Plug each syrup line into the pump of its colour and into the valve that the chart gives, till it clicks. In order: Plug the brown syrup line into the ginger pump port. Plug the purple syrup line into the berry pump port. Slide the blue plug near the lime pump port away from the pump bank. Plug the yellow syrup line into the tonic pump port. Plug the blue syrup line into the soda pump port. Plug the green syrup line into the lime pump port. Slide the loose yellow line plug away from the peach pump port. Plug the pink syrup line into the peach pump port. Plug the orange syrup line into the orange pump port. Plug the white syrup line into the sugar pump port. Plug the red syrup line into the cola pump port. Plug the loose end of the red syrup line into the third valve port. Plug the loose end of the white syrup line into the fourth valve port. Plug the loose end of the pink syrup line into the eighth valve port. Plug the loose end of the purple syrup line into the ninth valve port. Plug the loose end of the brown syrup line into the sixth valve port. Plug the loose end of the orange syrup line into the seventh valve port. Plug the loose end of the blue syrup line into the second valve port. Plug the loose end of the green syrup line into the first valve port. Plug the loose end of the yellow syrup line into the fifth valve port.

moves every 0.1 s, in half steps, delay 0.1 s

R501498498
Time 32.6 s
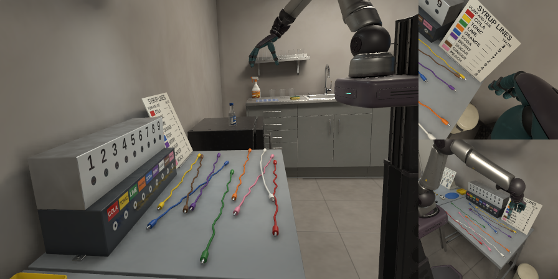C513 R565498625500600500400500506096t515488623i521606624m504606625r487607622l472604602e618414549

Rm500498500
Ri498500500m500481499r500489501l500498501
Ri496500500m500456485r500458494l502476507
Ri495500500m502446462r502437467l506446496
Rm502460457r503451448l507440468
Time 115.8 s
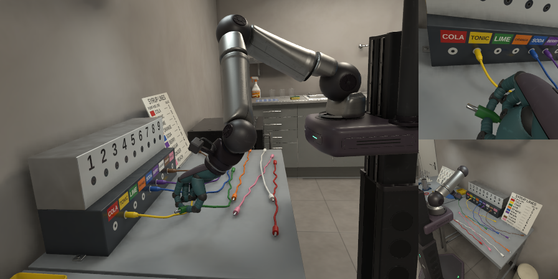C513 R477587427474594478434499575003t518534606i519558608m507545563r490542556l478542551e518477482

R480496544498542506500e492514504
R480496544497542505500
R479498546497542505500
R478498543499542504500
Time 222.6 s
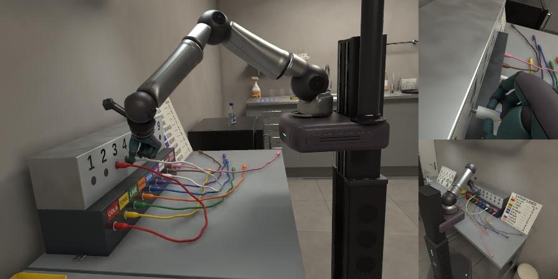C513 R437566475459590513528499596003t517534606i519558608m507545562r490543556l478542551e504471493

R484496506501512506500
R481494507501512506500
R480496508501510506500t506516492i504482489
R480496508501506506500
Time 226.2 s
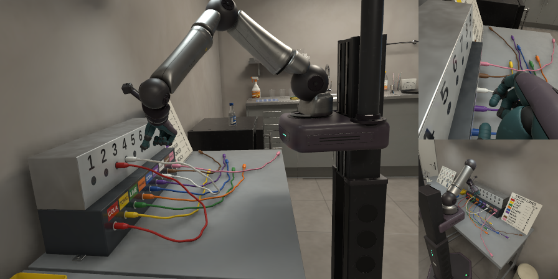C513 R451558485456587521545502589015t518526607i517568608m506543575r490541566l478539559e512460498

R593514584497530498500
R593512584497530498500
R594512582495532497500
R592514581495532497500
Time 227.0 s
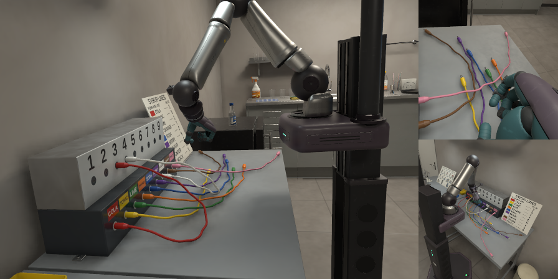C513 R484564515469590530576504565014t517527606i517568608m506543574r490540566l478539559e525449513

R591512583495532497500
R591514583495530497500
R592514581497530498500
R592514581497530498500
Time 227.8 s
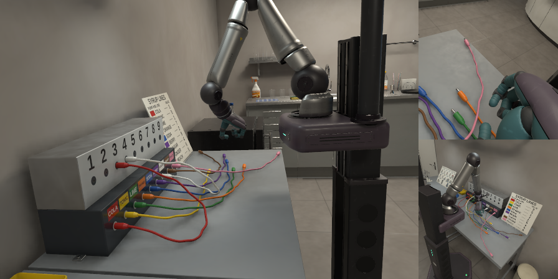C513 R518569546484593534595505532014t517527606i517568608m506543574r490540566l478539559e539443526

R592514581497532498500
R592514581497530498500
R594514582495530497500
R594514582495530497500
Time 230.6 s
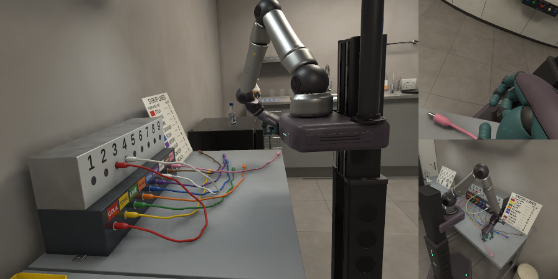C513 R569581596511596525591500459014t517527606i517568608m506543574r490541566l478539559e557453556

R530576578
R522586561500506500500
R513582535
R507568514
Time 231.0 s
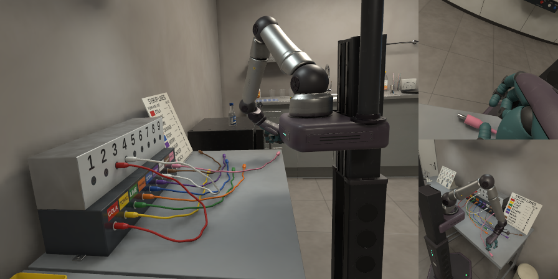C513 R574595609513596524589499455014t517527606i517568608m506543574r490541566l478539559e557466568

R503542502
hold
hold
hold
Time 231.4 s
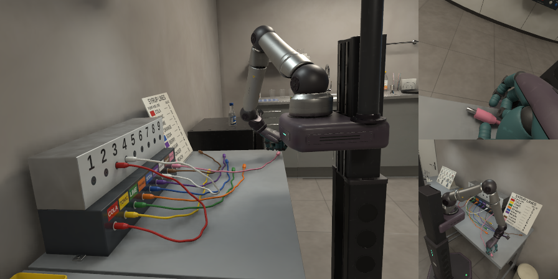C513 R574602610513596524589500455014t517527606i517568608m506543574r490541566l478539559e556474573

R504510493502496501500
R507520490503494499500
R506528492
R503526495500496500500
R501518498
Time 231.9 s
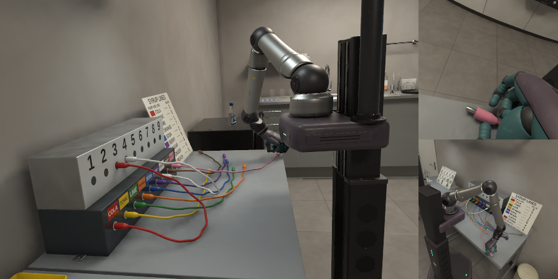C513 R575605609512596525590500457014t517527606i517568608m506543574r490541566l478539559e555476574

hold
hold
Rt500505500i501495500
hold
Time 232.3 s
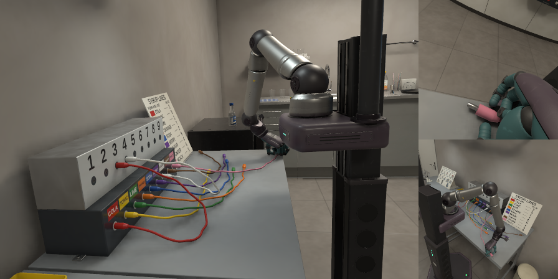C513 R575608609512596525591500458014t517527606i517568608m506543574r490541566l478539559e555478575

Ri501495500
Ri500495500
Rt500501500i500495500
Rt500502500i500495500
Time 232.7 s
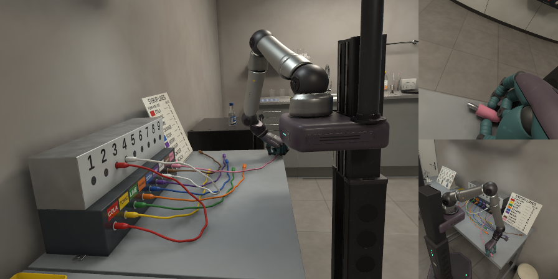C513 R575608609512596525591500458006t518532607i518562608m506543574r490541566l478539559e555478575

R501494498t500499499i500499499
R501474498t501506496i502494496m500500499r500500499l500501499
R501452498t502513493i503488492m500500497r500500497l501501498
R502440497t502517491i503484490m500500497l501501497
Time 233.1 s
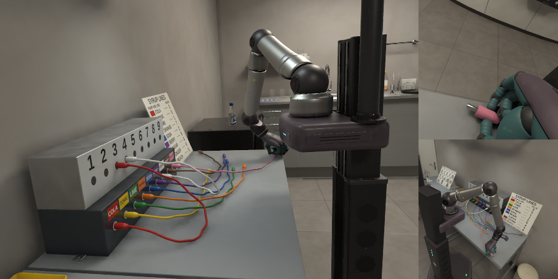C513 R575606609512596525591500458005t518532606i519559607m506543573r490541566l478539559e555477574

R501444496t502515492i502485491m500500497r500500497
R499462497t502516492i502484491m500500497r500500497l500500498
Rm500500497r500500497l500500498
Rm500500497r500500497l500500498
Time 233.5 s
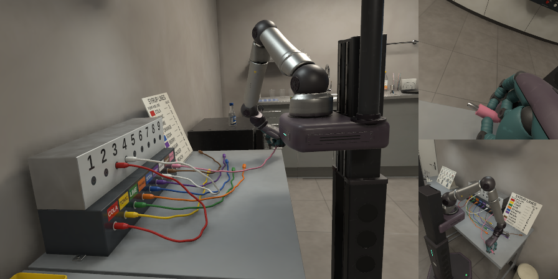C513 R575597609512596525591500458002t518534605i518558607m506543569r490541562l479540556e557469570

Rm500500497r500500497l500501498
hold
R498496496i504483490m500500497r500501498l500501498
R484486484503492499500
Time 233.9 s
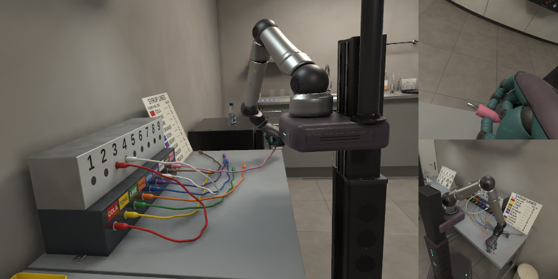C513 R575596609512596525591500458002t518534605i518558607m506543565r490540558l479541553e557469570

R462472470503480499500
R437456453503468499500m500501499r499501499l500501499
R422446443503462499500
R414442438503458499500
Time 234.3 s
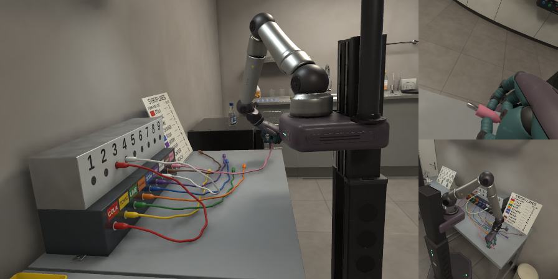C513 R567591604508596528595500470002t518534606i518558608m506544563r490542557l478542551e554464565

R411442435504456501500m500501500r500501499
R412446434504456501500
R412452434504456501500
R412458434504458501500
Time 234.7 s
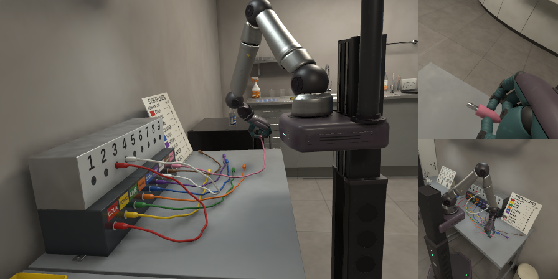C513 R550580592500595532600501498003t518534606i518558608m506545563r490543556l478542551e548453552

R409464434504456501500
R409470434504456501500
R409474434503456502500
R409480434503456502500
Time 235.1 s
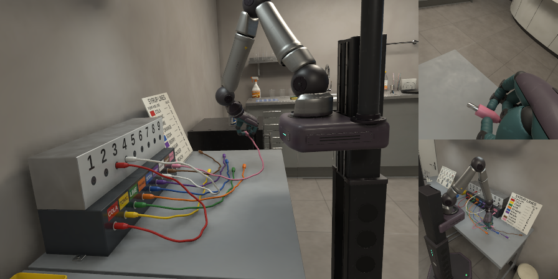C513 R533574580491594533597500525003t518534606i518558608m506545563r490543556l478542551e545447540

R409482434503456502500
R409486434503456502500
R409488434502456504500
R409488434502456504500
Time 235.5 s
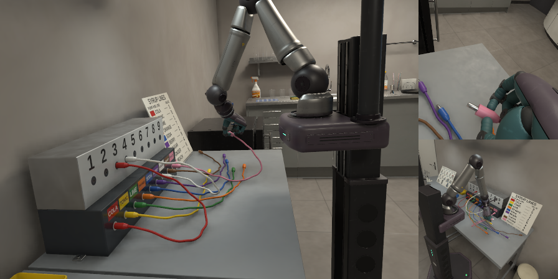C513 R516571568481593531586501551003t518534606i518558608m506545563r490543556l478542551e541445532

R409488434502456504500
R408488433502456504500
R409488434502456504500
R408488436502456504500
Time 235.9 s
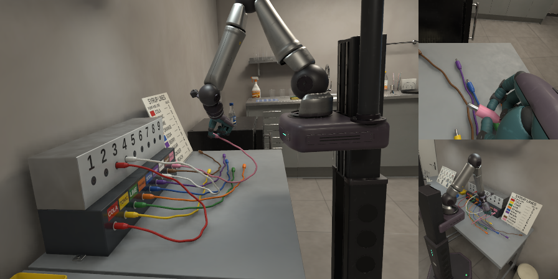C513 R498569556471592526569501573003t518534606i518558608m506545563r490543556l478542551e537445527

R410486437502456504500
R408486436504456505500
R409488439504458505500
R406492442502458504500
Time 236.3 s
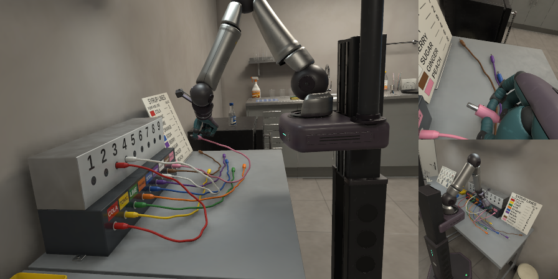C513 R481567544463591518546501589003t518534606i518558608m506545563r490543556l478542551e533445522

R404494450503460502500
R404498467503466502500
R407504484501474503500
R421510500501484503500
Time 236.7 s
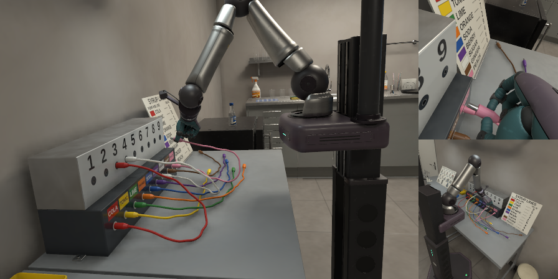C513 R463566535459590511524499597003t518534606i518558608m506545563r490543556l478542551e528448520

R437510508501490503500
R464508507
R485502504
hold
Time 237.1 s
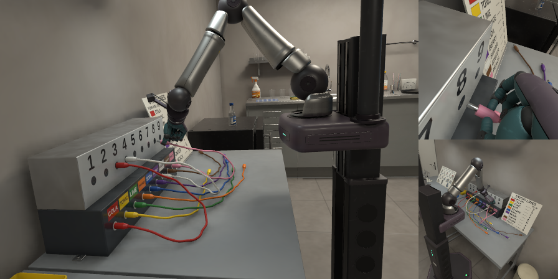C513 R452568535457590508518499598003t518534606i518558608m506545563r490543556l478542551e522453521

hold
hold
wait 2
R497498501
R492498502t501516492i504483489
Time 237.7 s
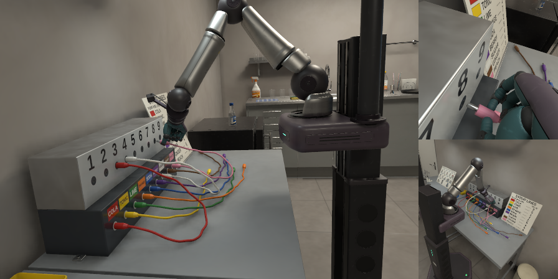C513 R452568536457590508518499598003t518534606i518558608m506545563r490543556l478542551e522453521

R490496501
R492496502
R496492499
R497490501
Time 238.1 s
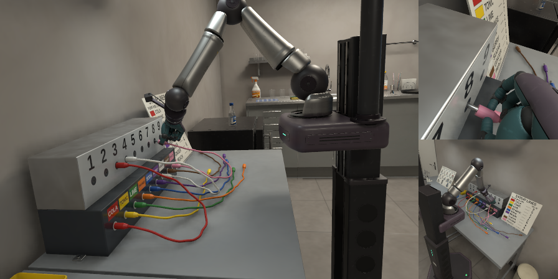C513 R450568536457590508518499598003t518534606i518558608m506545563r490543556l478542551e522454521

R497488501500502500500
R494488501500504500500
R496490499
hold
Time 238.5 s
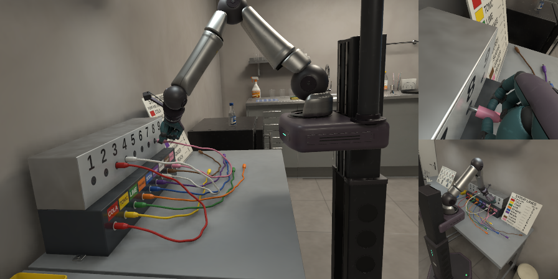C513 R449566536457590509519499598003t517534606i518558608m506545563r490543556l478542551e522454521

hold
hold
hold
hold
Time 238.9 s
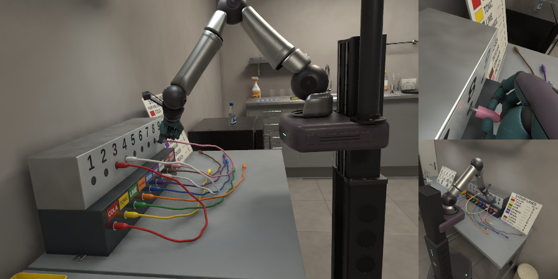C513 R449566536458590509520499598003t517534606i518558608m506545563r490543556l478542551e522454521

R494494501499506502500
R490494501500510500500
R484494502500512500500
R483496501501512503500
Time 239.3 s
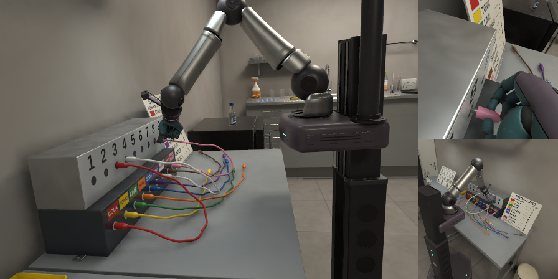C513 R448566536458590511524500597003t516534606i518558608m506545563r490543556l478542551e521454521

R483496503501512506500
R481494504501512506500
R481496504501510506500
R481496504501506506500
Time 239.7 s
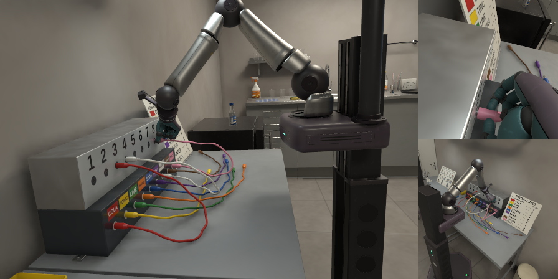C513 R446565536457589514531500595003t514534606i518559608m506545563r490543556l478542551e519456520

R486496503503502507500
R489496502503498507500t507516491i504482487
R493496503503490507500
R501496503501480506500
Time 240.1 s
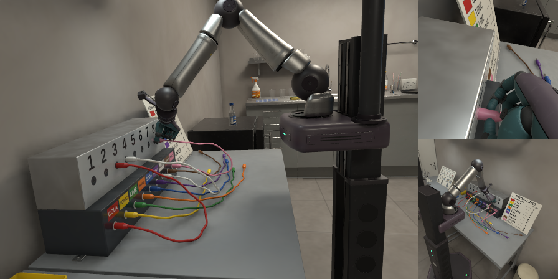C513 R446565536455588516532500595003t514534606i518559608m506545563r490543556l478542551e518457520

R502496501
R500496500501490503500
hold
hold
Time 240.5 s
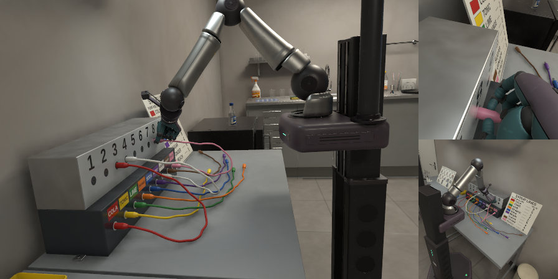C513 R446566536452587512524500597003t516534606i519558608m506545563r490543556l478542551e520455520

hold
R503496499500494500500
R506496499500490500500
R507496500
Rt504513494i503487491
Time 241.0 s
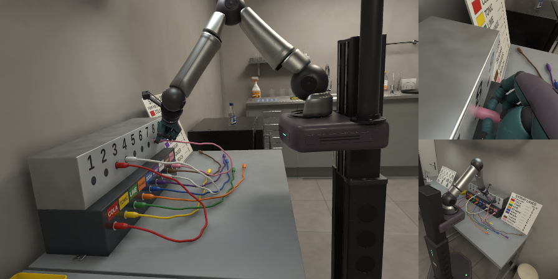C513 R446566536451587511521499598003t517534606i519558608m506545563r490543556l478542551e521454520

Rt501504498i501495497
Rt499499500i500501500
Rt499497500i500503500
Rt499495500i500505500
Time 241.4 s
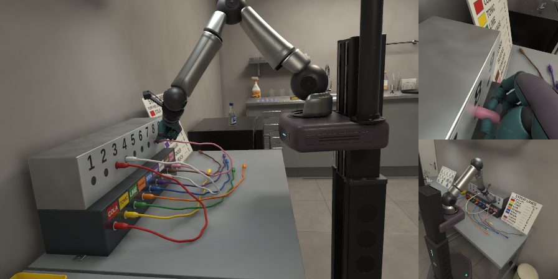C513 R446565536451587510519500598004t517533607i518559608m506545563r490543556l478542551e521454520

Rt499492500i499509499m500499505r500500503l501498503
R502500501t500495500i499507499m500500506r500499504l500499503
Rt500498500i499503500m500500506r500498507l500499504
R503496499m500500506r500499504l500499502
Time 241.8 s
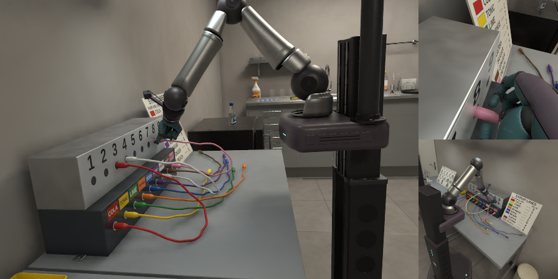C513 R447565536451587510519500598016t516525607i517568607m506544567r490542559l478541553e521454520

R513472499500506500500t501501499m500499505r500501503l500500502e517488504
R528450502498514499500t501501500r500500502l501498503
R548452525497526498500r500500502
R564472555495536497500m500500501l501499503
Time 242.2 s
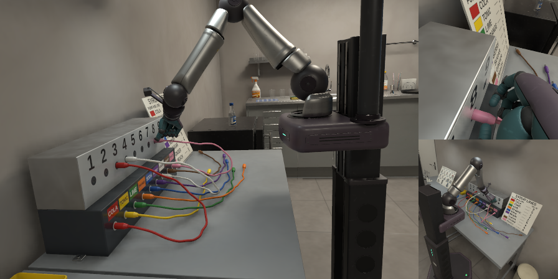C513 R448561536452587512523500597015t517526606i517568608m506544573r490541563l478540557e524451520

R574500581494542494500r500499501
R574516595494542494500r500499501
R575526601494542494500
R575528603494542494500r500500501
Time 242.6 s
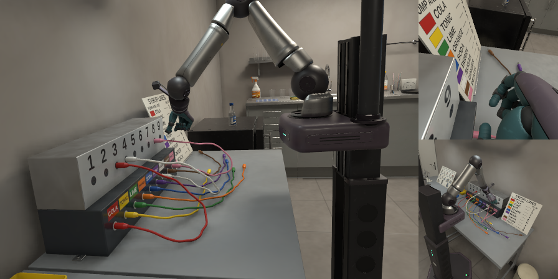C513 R461559549458589520545502589015t517526607i517568608m506544574r490540565l479539559e529449524

R575530603493542496500
R575530603493542496500
R575530601494542494500
R575530601494542494500
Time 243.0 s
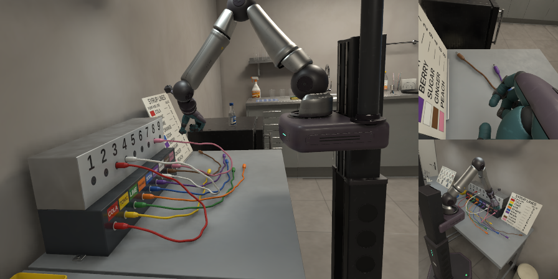C513 R474565568467591526567503574014t517526607i517568608m506544574r490540566l479539560e530451531

R575528601494542494500
R574528602493542496500
R574528602493542496500
R574528602494542494500
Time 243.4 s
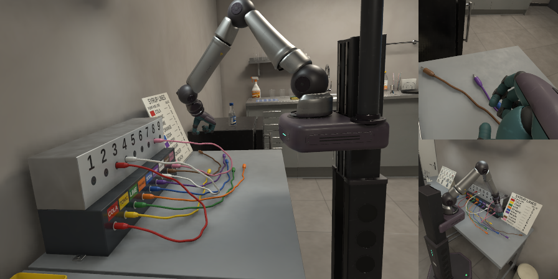C513 R488571587478593530584503554014t517526607i517568608m506544574r490540566l479539560e531455540

R572532601494542494500
R570540597494542494500
R565554587493540496500
R556570574495538497500
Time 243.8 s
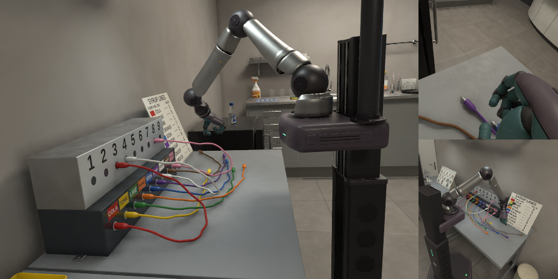C513 R501577606489595531596501529014t517526607i517568608m506544574r490540566l479539560e532463552

R541586554495534497500
R525596534497530498500
R513590516496522499500
R506572506497514501500
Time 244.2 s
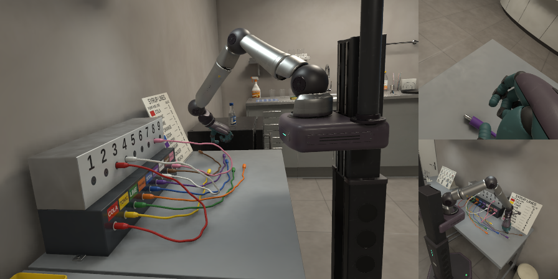C513 R509592617498596528600500507014t517526607i517568608m506544574r490540566l479539560e530479562

R503542499499508502500
hold
hold
R501498498
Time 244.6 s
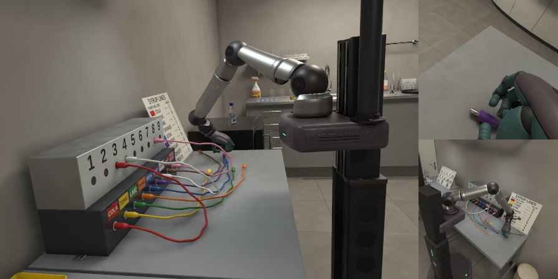C513 R510602618500596527600500500014t517526607i517568608m506544574r490540566l479539560e529487566

hold
R502500497
R504510491500504500500
R507522486501506498500
R507528486501506498500
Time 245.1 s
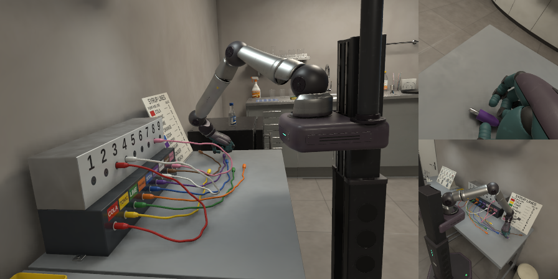C513 R510603617500596527600500499014t517526607i517568608m506544574r490540566l479539560e529488566

R506528492
R503518495
hold
R501500498
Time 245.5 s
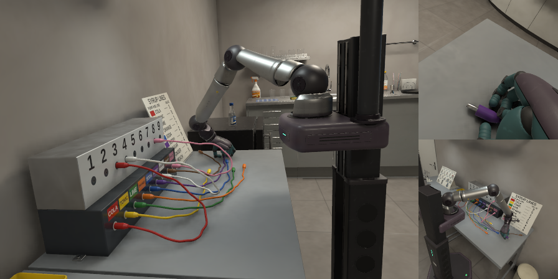C513 R511608616502596528600499497014t517526607i517568608m506544574r490540566l479539560e527491566

Rt500505500i501495500
hold
Ri500495500
Ri500495500
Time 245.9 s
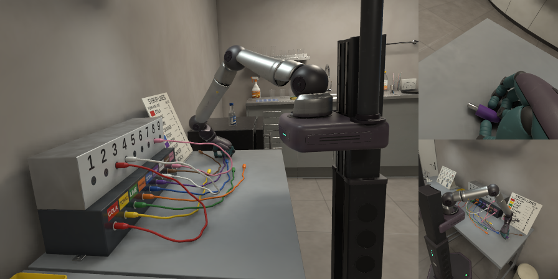C513 R511608616502596528600499497008t517531607i518564608m506544574r490540566l479539560e527492566

Ri500495500
Rt500502500i501495500
R501494498t500499499i500499499
R501474498t501506496i501494496m500500498r500500498l500500499
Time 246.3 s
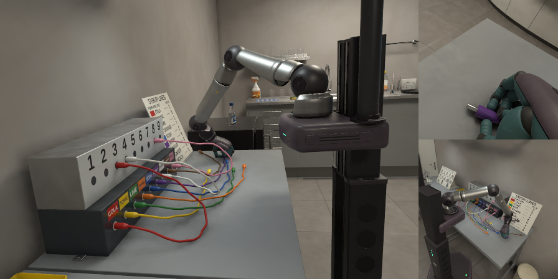C513 R511608616502596528600499497005t517532607i518559609m506544574r490540566l479539560e527491566

R502452497t502513493i503488492m500500497r500500497l500500497
R501440498t502517491i503484490m500500497r500500497l501500497
R502442497m500500497r500500497
R501462498t502516492i501483490m500500497r500500497l501501497
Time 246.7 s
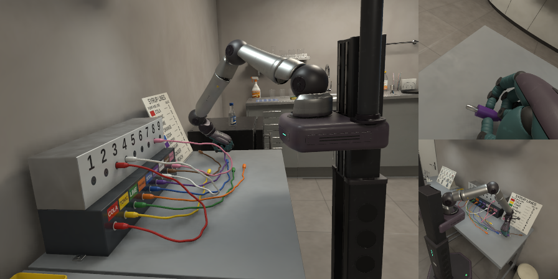C513 R511600616501596528600499497002t517534605i521558607m506544571r490540563l479539557e529486565

Rm500500497r500500497
Rm500500497r500500497l500500498
Rm500500497r500501497l500500498
hold
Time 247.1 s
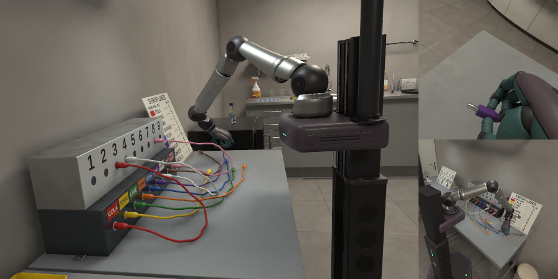C513 R511596616502596528600499497002t517534605i518558607m506544567r490540560l479539554e530483565

Rm500500497r500501498l500501498
hold
R498490492502496501500
R488474478502488501500m500501499r499501499l500501499
R476456460503478502500
